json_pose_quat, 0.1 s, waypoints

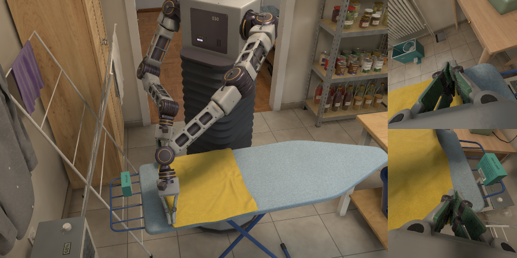R 605 74 916, 63 27 -73, 38 -92 -1, 2. L 834 321 913, 48 46 -75, 68 -73 0, 2. Camera 1423 896 1917, -64 -49 -59, -59 81 -3
{"right": {"position": [0.605, 0.074, 0.916], "rotation": [0.077, -0.912, -0.179, -0.362], "gripper": 0.002}, "left": {"position": [0.834, 0.321, 0.913], "rotation": [0.133, -0.869, -0.344, -0.331], "gripper": 0.002}}

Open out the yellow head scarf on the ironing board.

{"right": {"position": [0.608, 0.071, 0.915], "rotation": [0.074, -0.911, -0.174, -0.367], "gripper": 0.000}, "left": {"position": [0.838, 0.318, 0.913], "rotation": [0.132, -0.868, -0.343, -0.333], "gripper": 0.004}}
